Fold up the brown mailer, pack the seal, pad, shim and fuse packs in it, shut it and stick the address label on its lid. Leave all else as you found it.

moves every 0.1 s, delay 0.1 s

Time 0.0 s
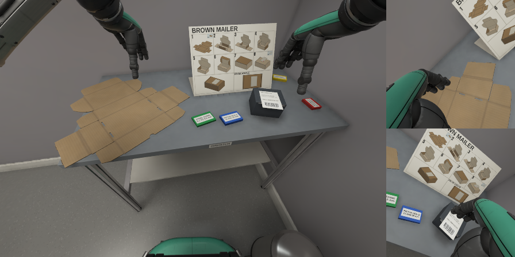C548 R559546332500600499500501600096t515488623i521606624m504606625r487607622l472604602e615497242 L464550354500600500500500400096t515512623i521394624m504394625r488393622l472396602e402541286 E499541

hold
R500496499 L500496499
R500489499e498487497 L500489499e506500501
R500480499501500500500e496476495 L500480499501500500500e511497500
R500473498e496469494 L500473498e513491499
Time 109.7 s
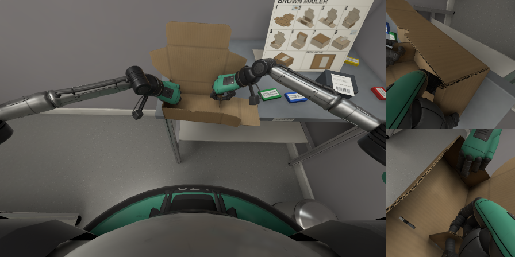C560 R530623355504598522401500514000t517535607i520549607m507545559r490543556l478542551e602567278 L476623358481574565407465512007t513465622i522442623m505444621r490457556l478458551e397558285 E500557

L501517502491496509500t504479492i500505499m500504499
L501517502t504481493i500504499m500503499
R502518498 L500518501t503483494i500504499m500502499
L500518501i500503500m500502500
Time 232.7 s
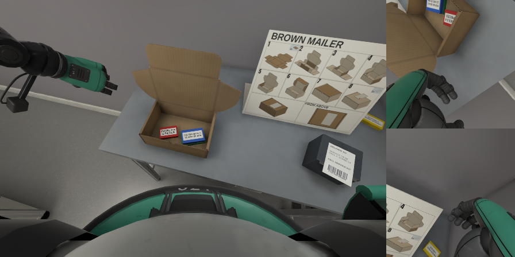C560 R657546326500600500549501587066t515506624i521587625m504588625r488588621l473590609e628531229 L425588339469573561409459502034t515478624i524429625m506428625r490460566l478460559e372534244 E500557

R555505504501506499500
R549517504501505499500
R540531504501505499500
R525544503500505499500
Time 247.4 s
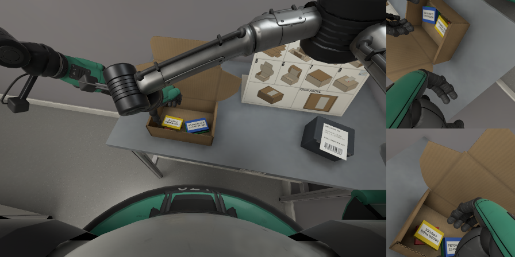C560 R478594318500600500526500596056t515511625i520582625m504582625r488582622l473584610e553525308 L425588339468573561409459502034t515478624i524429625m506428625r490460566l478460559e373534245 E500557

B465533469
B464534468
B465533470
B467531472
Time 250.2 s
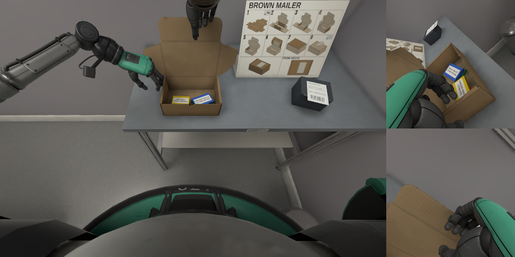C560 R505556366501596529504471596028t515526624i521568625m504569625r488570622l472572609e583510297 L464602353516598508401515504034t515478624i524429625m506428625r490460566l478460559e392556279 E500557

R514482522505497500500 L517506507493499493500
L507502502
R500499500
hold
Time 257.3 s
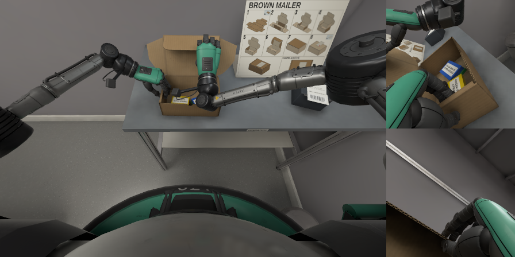C560 R510581380501520598500402520002t515537624i521553626m505555625r487553622l473559609e574545302 L470617355524597500403524501005t515463624i524444625m506443625r490457556l478458550e401564284 E500557

R500481480485500500500
R500479480483500500500
R500483485485500499500
R500485487486500499500e515481496
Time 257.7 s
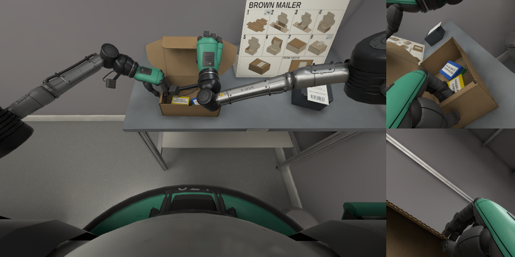C560 R510575373501536593501407536000t515538624i521552625m505553625r487552621l473559609e581542301 L470617355524597500403524502005t515463624i524444625m506443625r490457556l478458550e401564284 E500557

R500484488487500500500t502515494i499490496r501498499l500499500e513481496
R501482489488500500500e514483495
R501485492490500500500e510487496
hold
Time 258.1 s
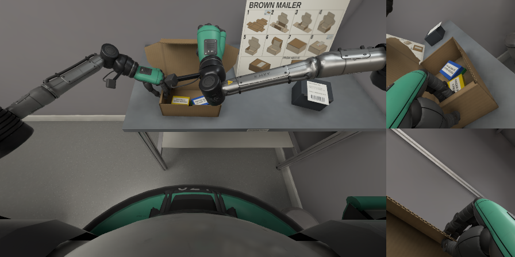C560 R510569368501552585500415552000t516539623i521552625m505552625r488552621l473558609e587535299 L470617355524597500403524502005t515463624i524444625m506443625r490457556l478458550e401564284 E500557

R500498499
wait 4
R500501500
hold
hold
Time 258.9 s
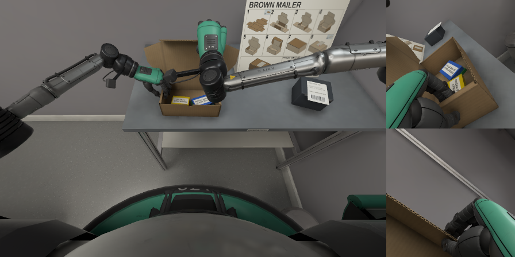C560 R510568367501554584501416554000t516539623i521552625m505552625r488552621l473558609e588533298 L470617355524597500403524501005t515463624i524444625m506443625r490457556l478458550e401564284 E500557

hold
Rt501507498i500495498m500498499r500499500 Lt501492498i499504499m500504498
Rt501500500i500499500m500499500r500499500 Lt500501500i500501500m500501500
Rt500499500i500501500m500501500r500501500l500501500 Li500499500m500499500
Rt500499500i500502500m500502500r500502500l500502500 Lt500501500i500498500m500498500
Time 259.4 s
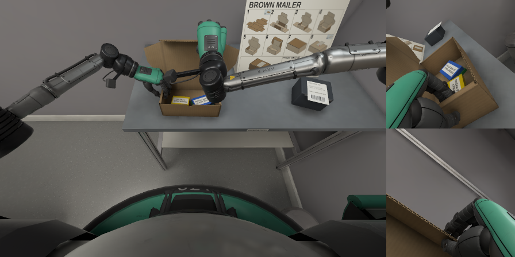C560 R510568367501554584501416554000t516538624i521553626m505553625r488552622l473558609e588533298 L470617355524597500403524501007t515464624i524443626m507442625r490457556l478458550e401564284 E500557

Rt500498500i500502500m500503500r500503500l500503500 Lt500501500i500498500m500498500
Rt500498500i500503500m500503500r500503500l500504500 Lt500502500i500497500m500497500
Rt500492500i500510500m500509500r500508499l500507500 Lt500509500i500491500m500492500r500501502l500502503
Rt500494500r500509500 Li500491500m500492500r500502506l500501503
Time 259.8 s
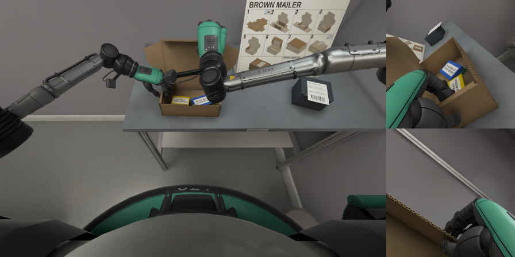C560 R510568367501554584501416554005t516536624i521555626m505556625r488555622l473561609e588533298 L470617355524597500403524501011t515466624i524440626m507440625r490457556l478458550e401564284 E500557

Rr500508500 Lt500507500r500500505l501502506
Lr500501503l501501503
Lr500500502l500500502
Rt499499501 Lr500500502l500500502
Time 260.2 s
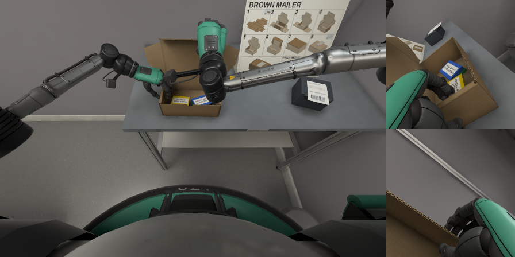C560 R510568367501554584501416554020t516530624i521564626m505564625r488565621l473567609e588533298 L470617355524597500403524501028t515475624i524431626m507432625r490459562l479460556e401564284 E500557

R500496495t499495501i500504500m500505500r500504500l500504500 L500493500t500503500i500497500m500497500r500500502
R500490485 L500482500r500500502
R501484477t500497500 L500472500r500500502l500500502
R501483474e506491497 L500469499
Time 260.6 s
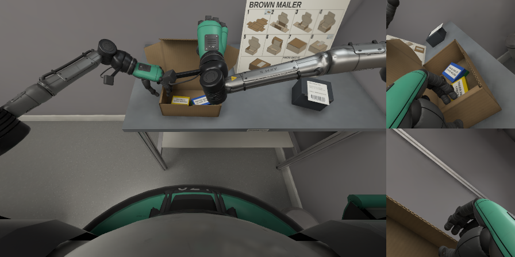C560 R509566363501554584501416554028t515526625i521568626m504568625r488569621l473571609e589533297 L470612355524597500403524501033t514477624i524429626m507429626r490459564l478460558e400563284 E500557

R500487479 L500475499r500501501
R500494490 L500488500
Ll501501500
L500500501
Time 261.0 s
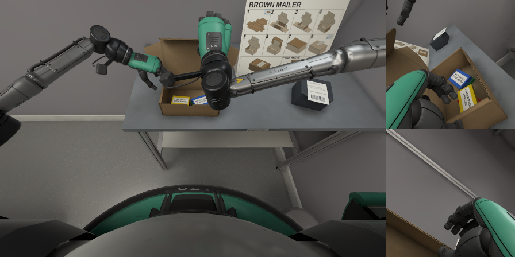C560 R510561357501554584501416554029t515525624i521568626m504569625r488569621l473571609e590530297 L470604355524597500403524501034t514478624i524429626m507429626r490460566l478460559e398560284 E500557

hold
Lt501501501i500498500m500499500
Lt500508502i500490502m500494501r500501505l500500501
Lt500520501i499479501m499483501r499499525l501502514
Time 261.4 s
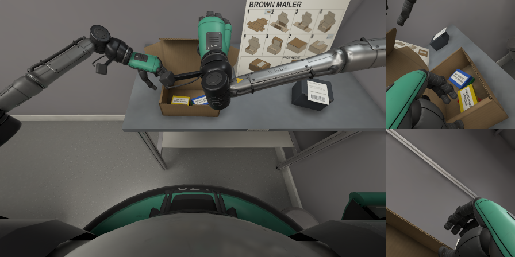C560 R510561357501554584501416554029t515525624i521568626m504569625r488569621l473571609e590530297 L470604355524597500403524501036t515479625i524427626m507428626r490460566l479461559e399560284 E500557

Lt500528499i497472499m498473501r497474550l499490538
Lt501525497m498473499r498442548l494458546
Li498487497r499442527l492438527
Lm499492498r500460504l494448503
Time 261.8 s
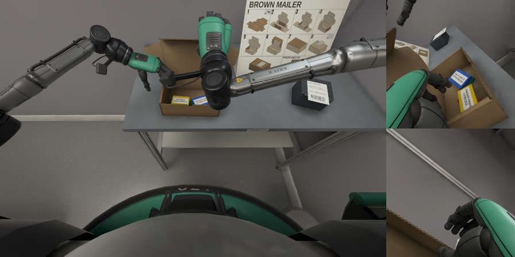C560 R510561357501554584501416554029t515525624i521568626m504569625r488569621l473571609e590530297 L470604355524597500403524501095t515508624i521398625m505398626r487420623l475436608e399560284 E500557

Lr500483498l500479495
Lt500501500l500491495
R503500502497499500500t500498500i500502500m500502500r500502500l500502500 L498496496499496500500t500490501i500506501m500506500r500505499l500506503
R509502505493499502500 L494490488497488500500t500484501i500511501m500512500r500511500l500511504
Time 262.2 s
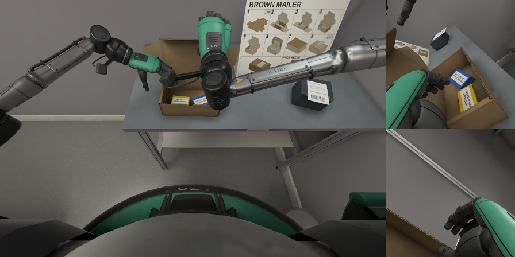C560 R510561357501555584501416555029t515525624i521569626m504569625r488569621l473571609e590530297 L470604355524597500403524501096t515512623i521394624m504394625r488394622l473400605e399560284 E500557

R513502507489499503500 L490485482496483500500t500486501i500513501m500513501r500511500l500511504
R514503508488499503500 L489483480496481500500t500489500i500512500m500512500r500512500l500510502
R515503509488499502500 L490482481496481500500t499488500i500512500m500512500r500511500l500511500
R515503510488499502500e514492489 L490482482495481500500t500487500i500512500m500512500r500511500l500511500
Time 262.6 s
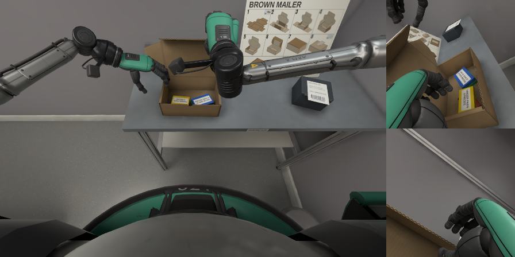C560 R515563360498567575503425567032t515523624i521570626m504571625r488571621l473573609e596529293 L466598348523597501406523477068t515493625i521411625m504410625r488410622l473415610e389556276 E500557

R515503510487499502500 L490480486495481500500t500489500i500512500m500512500r500512500l500509500
R515503509487499502500 L489478493495481500500t500491500i500512500m500512500r500512500
R515504509487499503500 L490478502496482500500t500500499i500501500m500501500r500507500l500499500
R515504510488499503500 L492480512496482500500t500493499i500503500m500502500r500505500l500501500e496488498
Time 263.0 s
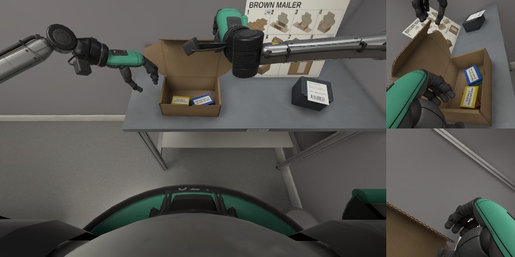C560 R521566363494579561504439579033t515523624i521570626m504571625r488571621l473573609e602527288 L462590344523597500416520450039t515480625i521426625m504425625r488425622l473426610e381550266 E500557

R515504510488499503500 L495483519495481500500t500498500i500503500m500504500e501491506
R515504510488499502500 L496487524495481500500t500498500i500503500m500503500e504494511
R515503510488499502500 L497489525496481500500t501491499i500507499m500504499
R514504510487499503500 L498490525496481501500t500499500i500502500m500501500
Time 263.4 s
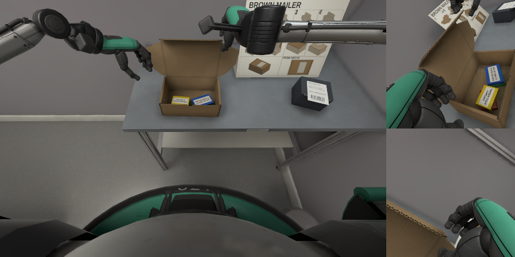C560 R527568367490588546505454589033t515523624i521570626m504571625r488571621l473573609e606525284 L459584352523597500432516429034t515477624i521428625m504427625r488428622l472427610e380546268 E500557

R515503510487499503500 L498489525496481501500t500494499i500504499m500503499
R515504510488499502500 L499490525496481501500t499504500i500498500m500501500
R515504510488499502500e502493498 L498490525496481501500
R515504510488499503500 L498490526496481500500t500504501
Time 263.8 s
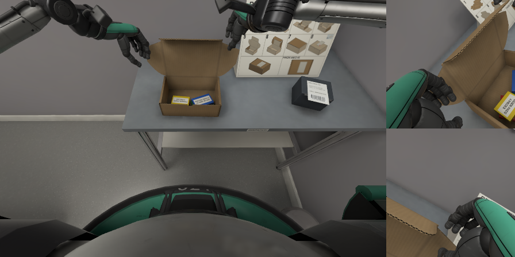C560 R533570370486594530505471595033t515523624i521570626m504571625r488571621l473573609e608524283 L459579362522598500453510412029t515474623i521431625m504430625r488428622l472427610e384545274 E500557

R515504510488499503500 L498490526496481500500t500502501
R515505510488499502500 L499491525496481501500
R515504510488499502500 L499489525496481501500
R514504510487499502500 L499490525496481501500
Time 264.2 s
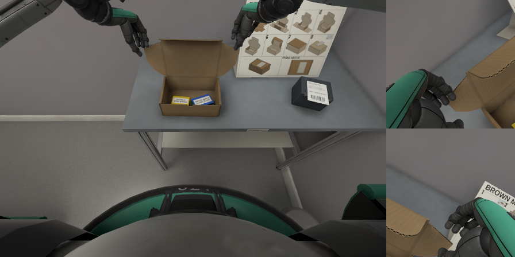C560 R539572374482598512505488599033t515523624i521570626m504571625r488571621l473573609e608522283 L458576373521598499479504402032t515477624i521430625m504430625r488428622l472427610e390544282 E500557

R511504507490500502500 L498492520497485501500
R506502504495500501500 L499496510
L499498502500498500500
hold
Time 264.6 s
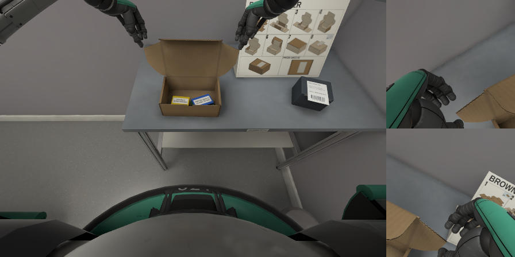C560 R543574376479598501504500600033t515523624i521570626m504571625r488571621l473573609e606522284 L458573380521598499496500400032t515477625i521430625m504430625r488428622l472427610e396542288 E500557

hold
hold
R498510500t500503500i500497500m500497500r500497500l500497500 L503511500t500497500i500501500m500502500r500503500l500502500
R496520500t501504499i500496499m500499500 L505520500t500496499i501500500m500501500l500503500
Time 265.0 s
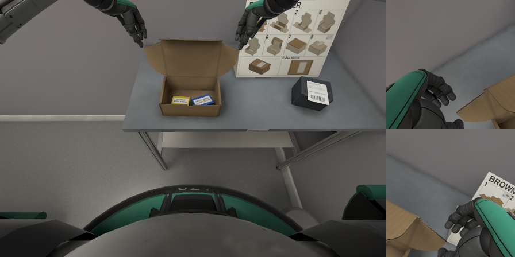C560 R543574376479598501505500600032t515523624i521570626m504571625r488571621l473573609e606522284 L458573380521598499496500400032t515477625i521430625m504430625r488429622l472427610e396542288 E500557

R494526499t501511498i500493499m500498500l500498500e497507504 L506525500t501490498i500504500m500502500r500503500
R495523500t500501500i500499500e497503503 L505523500t501500500i500500501m500499500
R497514499i500502500e498502502 L503515499t500495499i500502500m500502500
R499504500 L501505499t499504501m500501500
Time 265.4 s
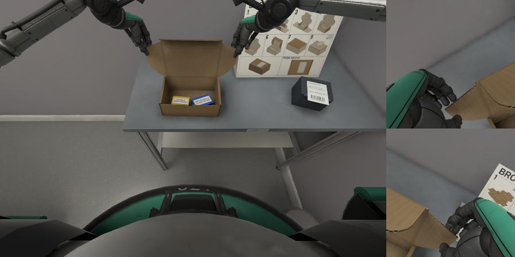C560 R540584376480598501504500600023t515529624i521566625m504568625r488568621l472570609e605525286 L460583380521598499496500400025t516471624i521431626m504431625r488432622l472430610e397546288 E500557

R500501499 Li500501500
Rt500502500i500498500m500497500r500498500l500497500 Lt500501501i500502500m500502500r500503500l500503500
Rt500504500i500496500m500495500r500495500l500495500 Lt500496500i500504500m500504500r500505500l500505500
Rt500504500l500495500 Li500505500m500504500r500505500l500505500
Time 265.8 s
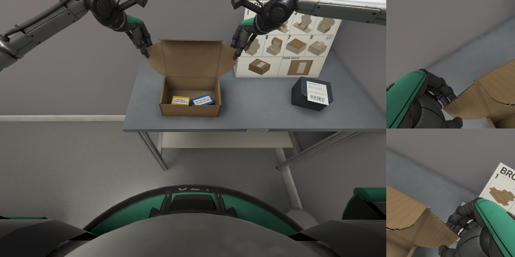C560 R540584376480598501504500600024t515528624i521567625m505566625r488567621l472568609e605525286 L460584380521598499496500400024t515473624i521434625m504433625r488434622l472431610e397546288 E500557

Rt500504500i500496500m499495500r500495500l500495500 Lt500496500i500505500m500504500r500505500l500506500
Rt500503500i500496500m499495500r500495500l500495500 Lt500497500i500505500m500504500r500505500l500506500
Rt500503500i500496500m500495500r500495500l500495500 Lt500497500i500505500m500504500r500505500l500506500
Rt500504500i500496500m500495500r500495500l500495500 Lt500496500i500505500m500504500r500506500l500506500
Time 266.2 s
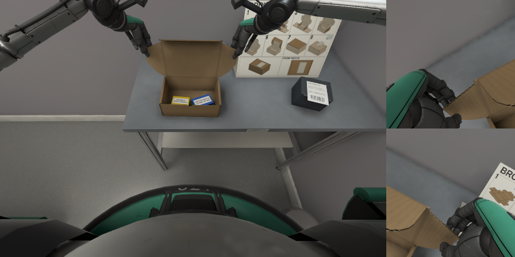C560 R540584376480598501504500600014t515533624i521561625m504560625r488560622l472562609e605525286 L460584380521598499496500400013t515468624i521440625m504439625r488440622l472439610e397546288 E500557

Ri500496500m500495500r500495500l500494500 Lt500496500i500505500m500504500r500506500l500506500
Rt500504500i500495500m500494500r500495500l500494500 Lt500496500i500505500m500505500r500506500l501505499
Rt500504500i500495500m500500499r500495500 Lt500496500i500506500m500505500
Rt500504500i500495500 Lt500496500m500505500
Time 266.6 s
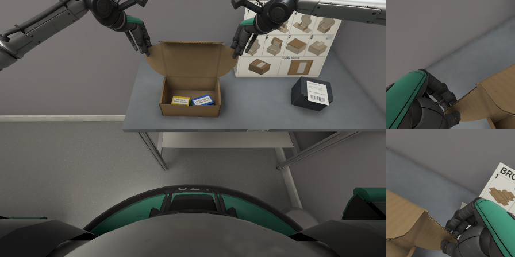C560 R540584376480598501504500600004t515537624i521556625m504555626r488554622l472554609e605525286 L460584380521598499496500400003t515463624i521446626m504444625r488448622l472446609e397546288 E500557

Rt500504500i500495500 Lt499500500i500502499m500502500r500501500l500501500
Rt500503499i499498499m500499500r500498500l501498500 Lt501492497i499505498m500501499r500503500l500503500
Rt501510496i499494497m500496499 Lt502485494i499508496m500502498
Rt502517493i499491496m501494499 Lt502480492i499511496m500503498
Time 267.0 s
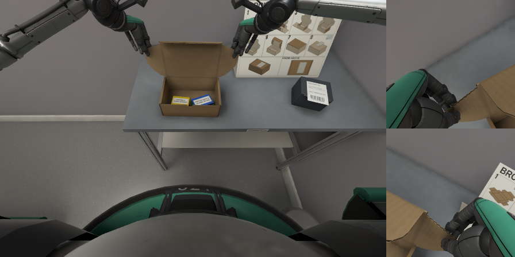C560 R540584376480598501505500600001t515539624i521554626m504556625r488551622l472552609e605525286 L460584380521598499496500400000t515461624i521447626m504447625r488450622l473448609e397546288 E500557

Rt502518492i499489495m501495498 Li499512495m500504498
Ri499488495r500499500l500499500 Lm500505498r500501500l500501500
Rt501517493m500495498
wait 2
R499499497499507501500 L501499497499493499500
R498499494498514502500 L502499494498486498500
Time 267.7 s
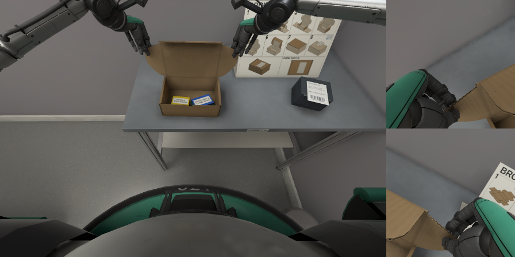C560 R540584376480598501505500600000t515541623i521554625m504554625r488549622l473551609e605525286 L460584380521598499496500400000t515460624i521448626m504447625r488452622l473450609e397546288 E500557

R497498492498518503500 L502499492498483498500
R496498491498518503500 L503499492498483498500
R495499492498517503500 L504499491498482498500e502497503
R495499492497517503500t504516494m500493497 L505499491497482498500
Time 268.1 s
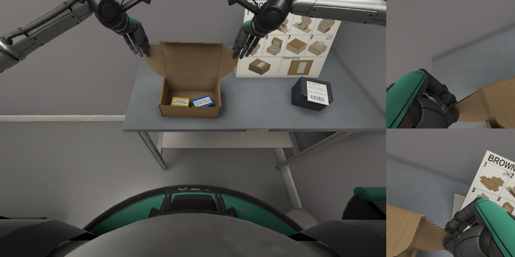C560 R540584373477597504527503596000t514541623i521553625m504555625r488549622l473551609e604525286 L460583377523597501517497402000t514460624i521448626m503446625r488452622l473450609e397547288 E500557

R494499492497517503500 L505498492497483497500
R494498492497517503500e492495506 L506498492497483497500t505483493m501508496
R492499492498518504500e492495506 L507499492498482496500
R490499492499518506500t506516494i499490496m501491496e492498506 L509499491499482494500
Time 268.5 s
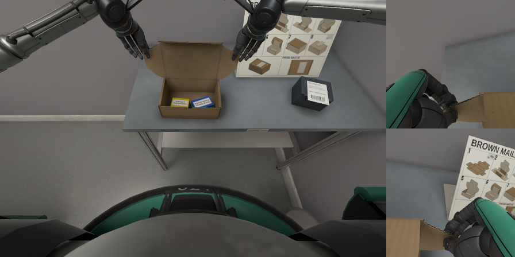C560 R539583370475597506550507586000t513541623i521553625m503556626r488549622l473551609e602524288 L461583374526597504541493409000t512459623i521448625m503444626r488452622l473450609e398546289 E500557

R490500492499518507500e491500507 L510500491499482493500
R490499492499518507500 L510499492499482493500t507484494i499513495
R490500492500519506500 L509501492499481494500
R490500493500518507500 L509499492499482493500
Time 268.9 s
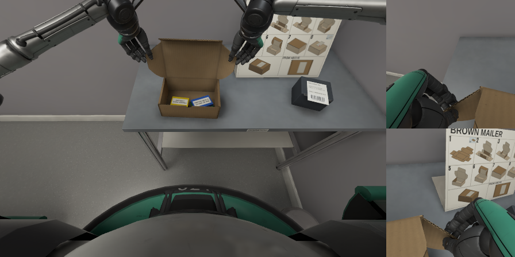C560 R536583367469594513570513570000t514542623i520554626m504555625r488548621l473551609e599523290 L463583371532594510563487423000t514459623i521447626m504446625r488452622l473450609e400547291 E500557

R490500494499516507500 L509500493499483493500
R491501494499515508500i500487495m501494497r499503502 L509501494499485492500i498514494m500505498
R491501495499515508500 L510501494499486492500
R490501495499514509500 L510501494498486492500
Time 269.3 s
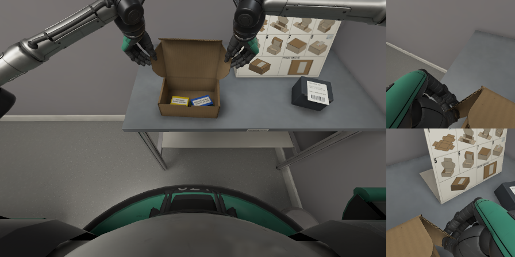C560 R533583365465591521583520551000t515541624i521555626m504554625r488547621l473551609e597524292 L466583369537591518578480441000t515460624i522447626m504447624r488452622l473450609e403549292 E500557

R490502495499514508500 L510501495498486492500e507502504
R490502495499514508500t503517493i498488495m500495498r500500499 L510501495499486492500
R490502495500513508500 L509502494499487493500t503482493m501503499
R490503494500512507500e494501504 L510503493499488493500
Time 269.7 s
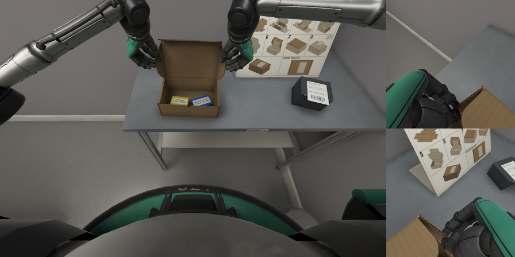C560 R530583364460587528590530533000t516540624i522554626m504553624r487550622l473551609e595526294 L470583367542587524586470459000t516461624i521447626m504448624r488452622l473450609e405551293 E500557

R489504493500511506500 L510504492499489494500
R490505492500510506500 L510504492501490494500
R492508489505506504500 L507507489505494496500
R494511485510502502500 L505511485510498497500
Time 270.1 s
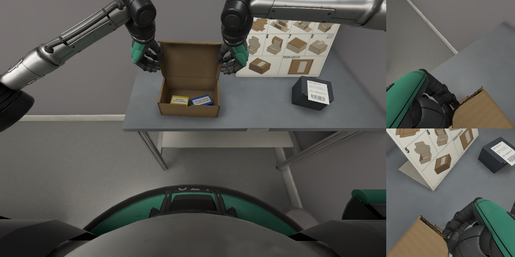C560 R526583361459584536591537517000t516539624i521554626m504554624r487549621l473551609e593526295 L473583364544584532589463474000t516462624i522446626m504447625r488452622l473450609e407553294 E500557

R495514482512500501500 L504513482512500498500
R495515482512499501500e510529494 L504514483513501498500
R496516485513498501500e512550490 L503516485513502499500
R498518486514498501500e510560486 L503517485514502499500
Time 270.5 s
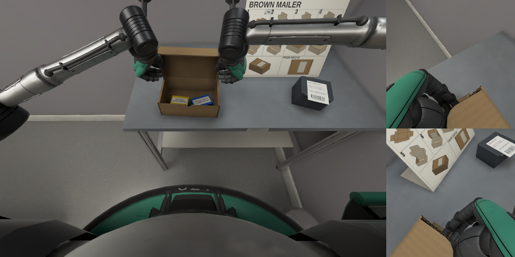C560 R525587356461577550592534521001t516539624i521555626m504554625r487549621l473551609e596531294 L473587359545577546589466471001t516462624i522446626m504447625r488452622l473450609e402557289 E500557

R498519487515498501500e508557483 L503519486514503499500
R498520488515498500500e506550481 L502520487514503500500
R500520490515496498500e505538481 L500520489515505502500e491517479
R502520491516494495500e506528481 L499520490516506504500e491520475
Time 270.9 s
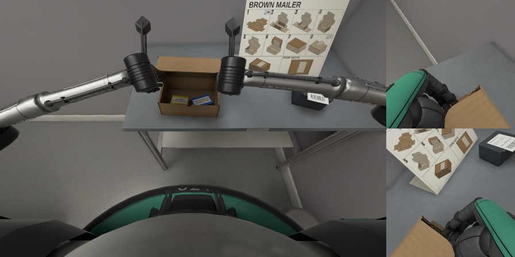C560 R525593350461565565592527529001t516538624i521554625m504554625r487549621l473551609e599553287 L473593353545565561589473463000t516462624i522446626m504447625r488452622l473450609e397561282 E500557

R502521491516493494500e506523482 L498520490516507505500e492520474
R502518491515494494500e506520482 L498518491515507505500e492516476
R501513494509496496500e504514488 L500512494509505503500e495510484
L501506497
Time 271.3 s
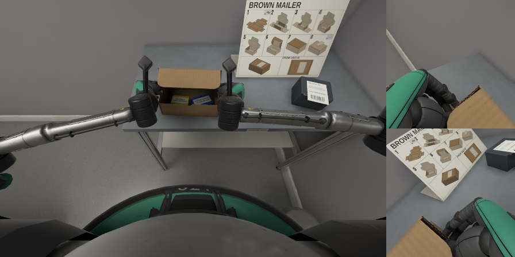C560 R526600347461553575591511540000t516539624i521554625m504554625r487549621l473551609e602563280 L471600350546553571587489452000t516462624i522446626m504447625r488452622l473450609e394569272 E500557

R499503499500498500500
hold
hold
Rt501515495i500491497m500497499
